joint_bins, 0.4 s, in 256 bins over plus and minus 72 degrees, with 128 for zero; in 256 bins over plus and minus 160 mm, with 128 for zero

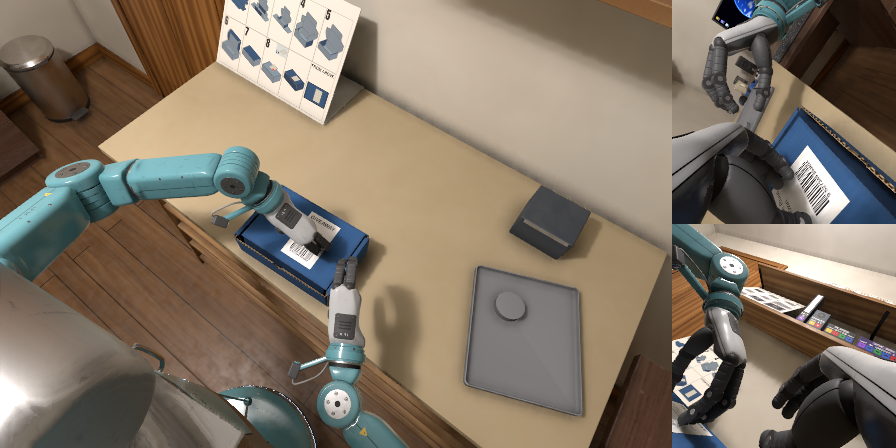R joints 26 53 -68 133 -67 -52 99, 439 -107 143, 81 33 -49, 45 18 87, 23, tips 15 27 124, 21 66 125, 4 65 125. L joints 68 27 -67 99 76 -62 -38, 482 7 89, 23 -5 -97, 11 99 -2, 36, tips 15 -21 125, 21 -72 126, 4 -73 125. Torso joints 291. Base. Camera 181 -222 833, 43 23 -87, 48 -88 1

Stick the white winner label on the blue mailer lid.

130 147 136 124 116 147 161 62 128 128 128 128 128 128 128 128 128 124 133 127 144 120 129 138 99 128 128 128 128 128 128 128 128 128 128 128 128 128
